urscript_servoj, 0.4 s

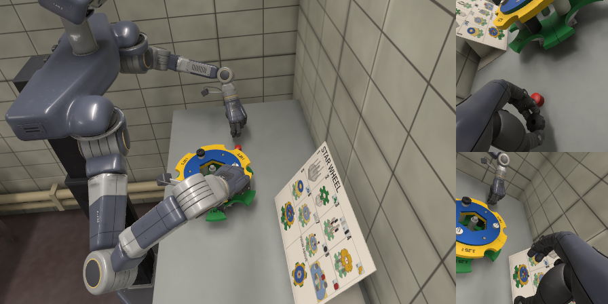R joints 83 59 -51 106 105 -99 -42, 375 -297 314, 9 18 -98, 46 86 21, 63, tips 15 8 124, 24 85 125, 6 86 125, -10 40 66, -22 39 59. L joints 80 60 -103 91 94 -63 -70, 401 254 52, 0 1 -100, -25 97 1, 21, tips 15 -29 124, 23 -65 125, 5 -64 125, -10 -40 59, -21 -40 53. Torso joints 691. Base. Camera 396 -831 974, -2 72 -69, 100 -4 -7
servoj([1.4467, 1.0374, -0.8860, 1.8427, 1.8273, -1.7319, -0.7257]) # right
rq_move(88) # right
set_thumb([0.015, 0.008, 0.124]) # right
set_index([0.024, 0.085, 0.125]) # right
set_middle([0.006, 0.086, 0.125]) # right
set_ring([-0.010, 0.040, 0.066]) # right
set_little([-0.022, 0.039, 0.059]) # right
servoj([1.3887, 1.0503, -1.7937, 1.5835, 1.6449, -1.0943, -1.2236]) # left
rq_move(200) # left
set_thumb([0.015, -0.029, 0.124]) # left
set_index([0.023, -0.065, 0.125]) # left
set_middle([0.005, -0.064, 0.125]) # left
set_ring([-0.010, -0.040, 0.059]) # left
set_little([-0.021, -0.040, 0.053]) # left
set_torso([0.691])
set_base([0.000, 0.000, 0.0000])

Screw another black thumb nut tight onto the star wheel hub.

servoj([1.4470, 1.0350, -0.8878, 1.8422, 1.8249, -1.7314, -0.7282]) # right
rq_move(87) # right
set_index([0.025, 0.086, 0.125]) # right
set_middle([0.006, 0.085, 0.125]) # right
set_little([-0.021, 0.039, 0.059]) # right
servoj([1.2708, 1.1640, -1.6939, 1.7780, 1.6588, -1.1334, -0.9588]) # left
rq_move(239) # left
set_thumb([0.017, -0.050, 0.117]) # left
set_index([0.022, -0.053, 0.122]) # left
set_middle([0.005, -0.053, 0.121]) # left
set_ring([-0.010, -0.041, 0.057]) # left
set_little([-0.021, -0.041, 0.052]) # left
set_torso([0.692])
set_base([0.000, 0.000, -0.0001])
